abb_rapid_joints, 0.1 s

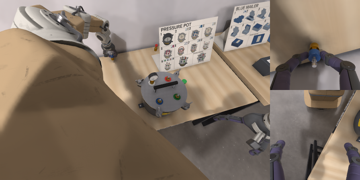R joints 92 5 -97 80 -84 3 75, 398 -93 229, 0 0 -100, 0 100 0, 126, tips 0 -74 146, 0 74 147. L joints 39 65 -70 38 -43 3 25, 296 717 38, 16 20 -97, -78 62 0, 22, tips 0 18 147, 0 -20 147. Torso joints 616. Base. Head 55 60. Camera 54 58 688, 29 41 -87, 82 -57 0
T_ROB_R: MoveAbsJ [92.2,5.0,-96.8,80.4,-83.8,2.9,75.4], vmax, fine, tool0;
T_ROB_R: g_MoveTo 126.1;
T_ROB_R: Set_thumb [0.0,-74.4,146.1];
T_ROB_R: Set_index [0.0,73.6,146.7];
T_ROB_L: MoveAbsJ [38.5,64.8,-70.1,37.6,-42.7,3.2,24.7], vmax, fine, tool0;
T_ROB_L: g_MoveTo 22.0;
T_ROB_L: Set_thumb [0.0,18.2,147.0];
T_ROB_L: Set_index [0.0,-20.4,147.4];
Set_torso [615.5];
Set_base [0.0,0.0,0.0];
Set_head [55.0,59.9];

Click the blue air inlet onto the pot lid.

T_ROB_L: MoveAbsJ [38.6,64.8,-70.1,37.5,-42.7,3.3,24.6], vmax, fine, tool0;
T_ROB_L: g_MoveTo 4.2;
T_ROB_L: Set_thumb [0.0,-10.8,130.0];
T_ROB_L: Set_index [0.0,21.6,121.4];
